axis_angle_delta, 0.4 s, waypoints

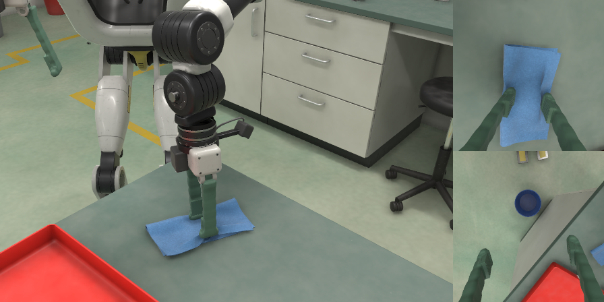R 556 -122 1065, 0 0 -100, 0 100 0, 124. L 724 212 840, 10 3 -99, 93 34 10, 44. Camera 1388 230 1408, -84 3 -54, 3 100 0

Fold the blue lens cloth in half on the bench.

right position: 0.1 0.0 0.0
left position: 0.0 0.0 -0.1; gripper: 5.8
